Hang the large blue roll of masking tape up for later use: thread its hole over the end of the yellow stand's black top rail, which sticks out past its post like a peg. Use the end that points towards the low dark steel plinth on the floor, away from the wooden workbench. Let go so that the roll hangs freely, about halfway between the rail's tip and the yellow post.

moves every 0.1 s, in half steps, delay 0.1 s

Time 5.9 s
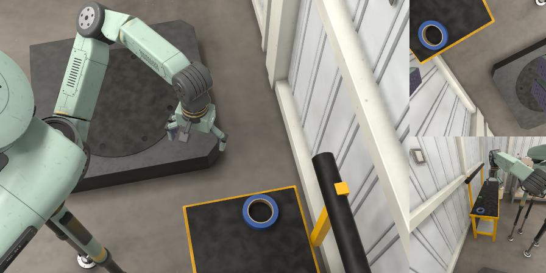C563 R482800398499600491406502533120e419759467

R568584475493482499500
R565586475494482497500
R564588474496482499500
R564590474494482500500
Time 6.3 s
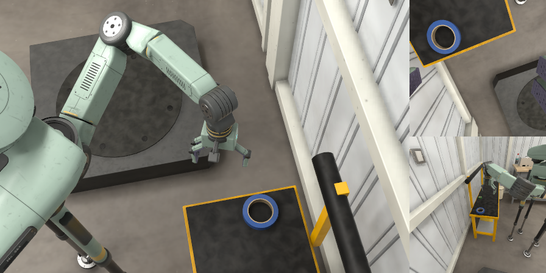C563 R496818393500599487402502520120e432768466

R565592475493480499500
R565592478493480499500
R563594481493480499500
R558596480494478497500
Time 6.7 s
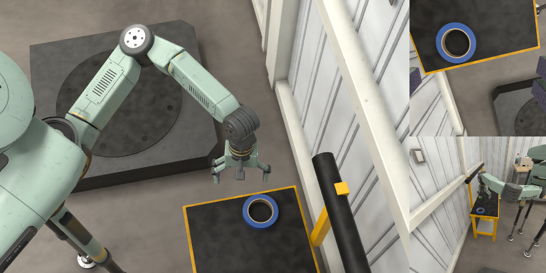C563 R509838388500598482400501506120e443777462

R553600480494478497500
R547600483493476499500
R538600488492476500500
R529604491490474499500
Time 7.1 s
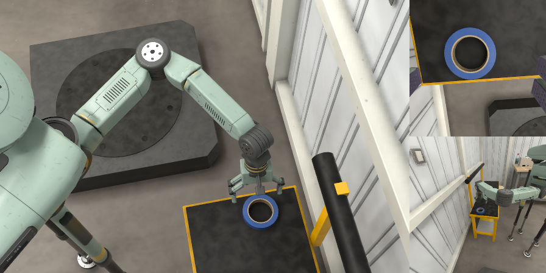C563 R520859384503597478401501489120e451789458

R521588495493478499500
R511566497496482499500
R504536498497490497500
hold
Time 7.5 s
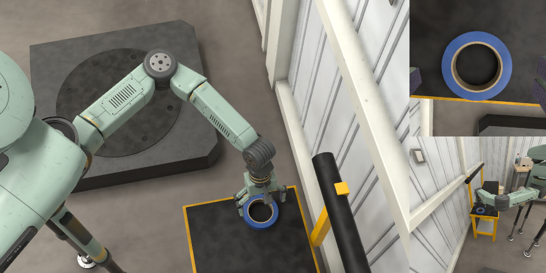C563 R523876382506596474403499475120e454799457

hold
R500500500
hold
R501510501
R501526501
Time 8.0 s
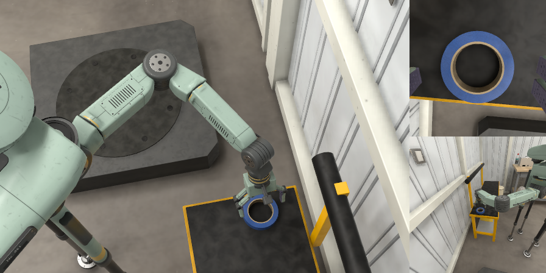C563 R524877382507596474403500475120e453801458

R501542501
R499552501
R499552499
R500546497
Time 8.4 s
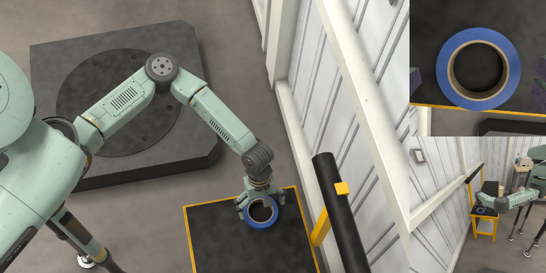C563 R524885383507596474403500475120e454805457

R503538500
R501530501
R500518500
hold
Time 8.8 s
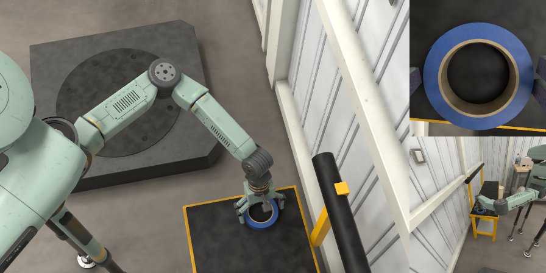C563 R524894382507596474403500475120e454809456

hold
R500500500500500500480
hold
hold
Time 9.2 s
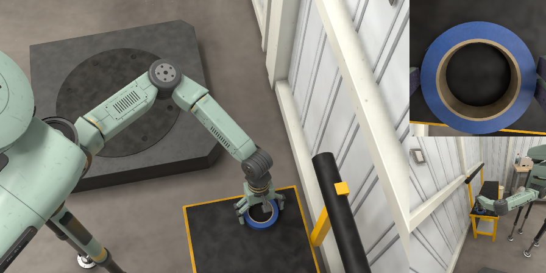C563 R524894382507596474403500475120e454810456

hold
hold
hold
hold
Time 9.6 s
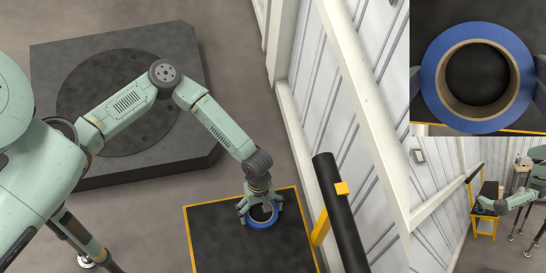C563 R524894382507596474403500475111e454810456

hold
R500496500
R500482500
R499464499
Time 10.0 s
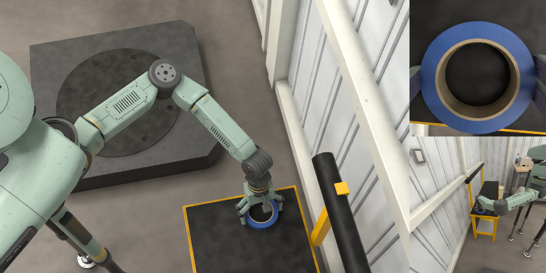C563 R524894382507596474403500475111e454810456

R500448500
R501442501
R501452501
R500466500
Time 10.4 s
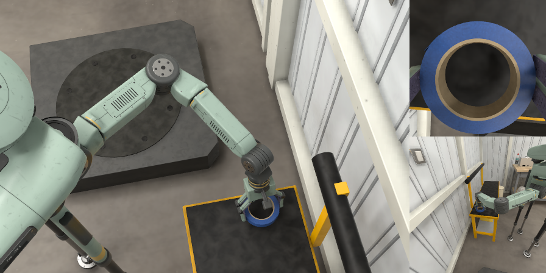C563 R524884382507596474403500475111e454804457

R500482500
hold
hold
R501498501
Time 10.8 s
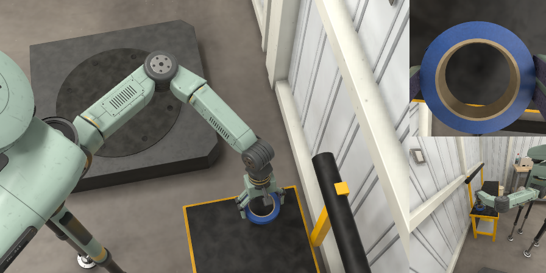C563 R524880382507596474403500475111e453802457

R506484505493500499500
R511464512483500498500
R515444522473502497500
R519428530466502493500
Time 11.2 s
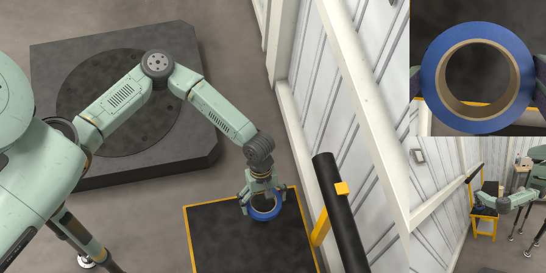C563 R526874384508594466403499475111e451803459

R521422537463502494500
R522416541461500492500
R521418543461500492500
R520416547461500492500
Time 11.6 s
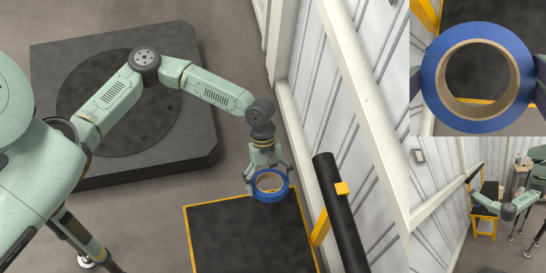C563 R530857392512580442403498476111e442808466

R521416548461502492500
R521418546463500494500
R522418544463500494500
R521416543461500492500
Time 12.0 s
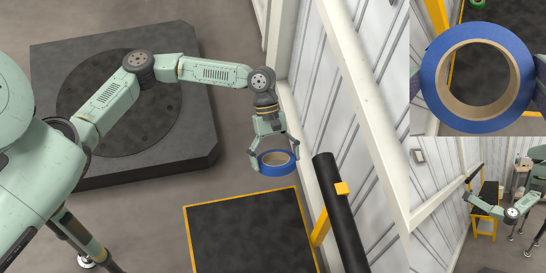C563 R534839403516560421403496477111e437815468

R522422538461500492500
R523428534463500494500
R526430525463500494500
R528430517461500492500
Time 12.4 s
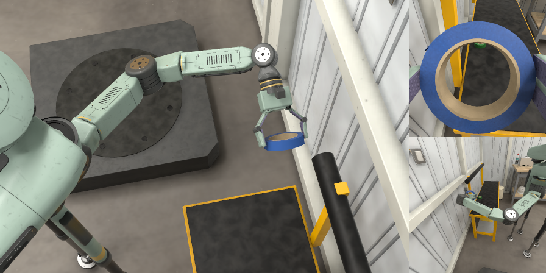C563 R539822411518535408402495479111e439819466

R529434507461500492500
R528438496461500492500
R531444480461500492500
R533450466461500492500
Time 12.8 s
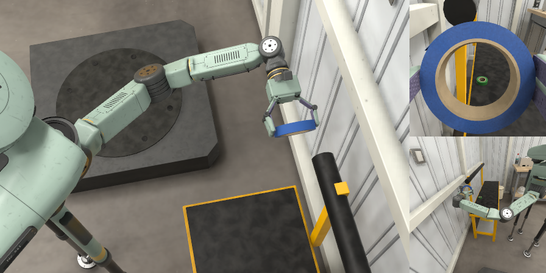C563 R545808412519506402402495481111e445822461

R537454450463500491500
R536458438464500492500
R529470443471502493500
R519480458480500495500
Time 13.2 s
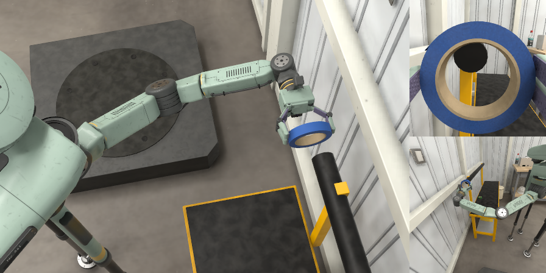C563 R553798401517479404402496483111e453828452

R507492480
R501496493497500500500
hold
R500500500
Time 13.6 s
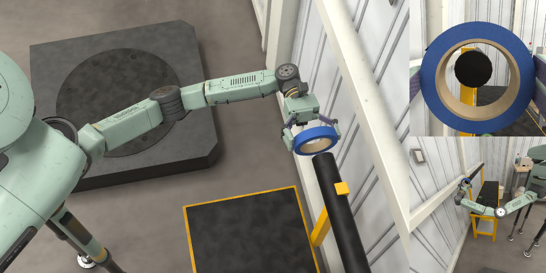C563 R555797397517473405401496483111e456830448

R501500499
R508498488
R514498475
R515498462
R513498453
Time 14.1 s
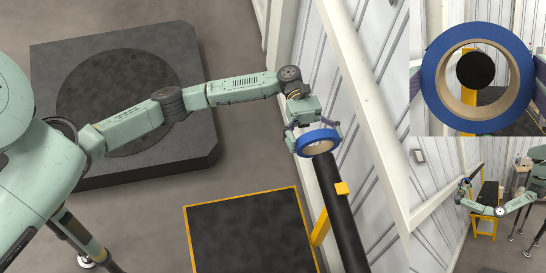C563 R556796394517473405401496484111e457830446

R511500448
R511500446
R509502454
R506502460
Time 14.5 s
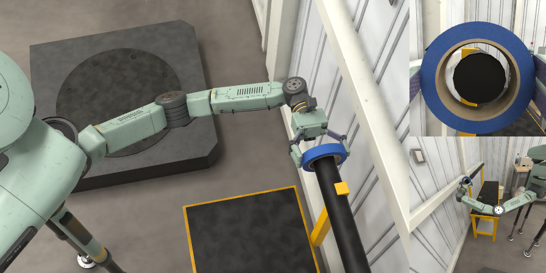C563 R559796383517473405401496484111e460830442

R505504467
R503506473
R502510483
R502512491
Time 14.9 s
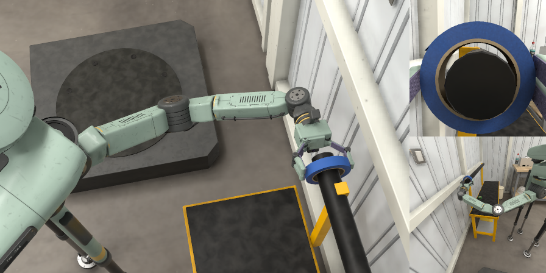C563 R560797376517473405401496483111e461832440

R501510496
hold
hold
R500502500500500500514
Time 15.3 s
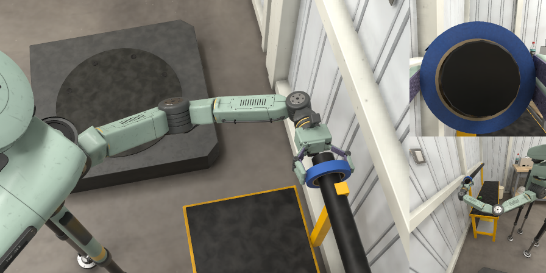C563 R560799375517473405401496483111e461833439

hold
hold
hold
hold
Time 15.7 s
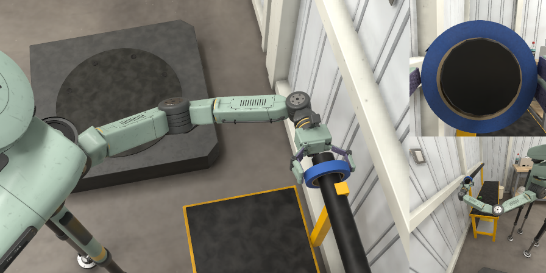C563 R560799375517473405401496483120e461833439

hold
R499502507
R498504520
R495508536
R494512546
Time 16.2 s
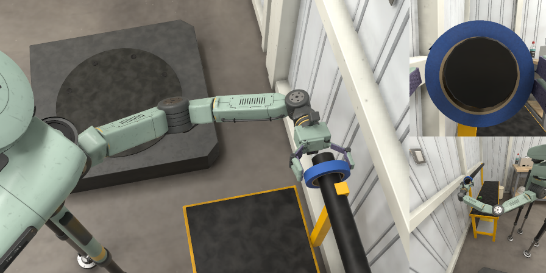C563 R560800377517473405401496483120e461833439

R491516559
R487520572
R485522580
R484522572
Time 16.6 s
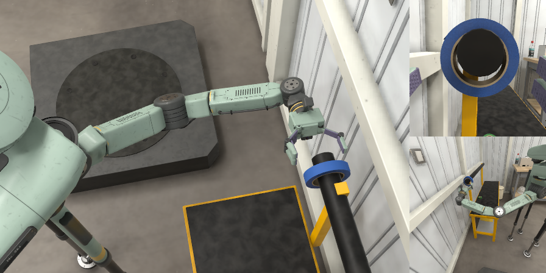C563 R558804391517473405402496483120e458833443

R488518559
R492512539
R496506523
R499502507
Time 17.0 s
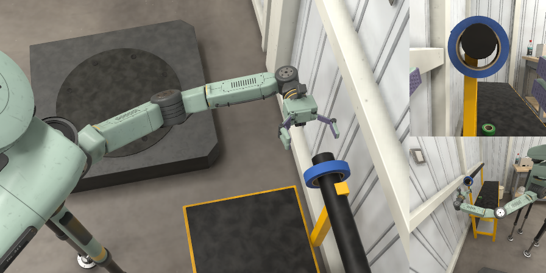C563 R555807403517473405402496483120e456833446

hold
R500500500
hold
hold
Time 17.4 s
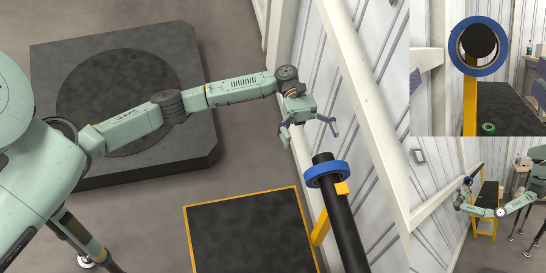C563 R555807403517473405401496483120e456833446

hold
hold
hold
hold
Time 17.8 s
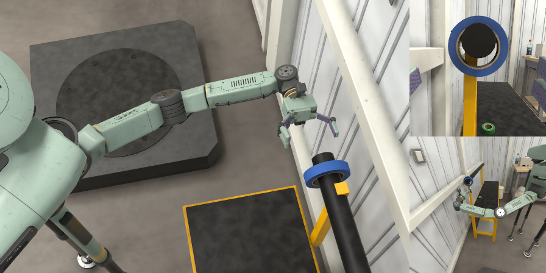C563 R555807403517473405401496483120e456833446

done
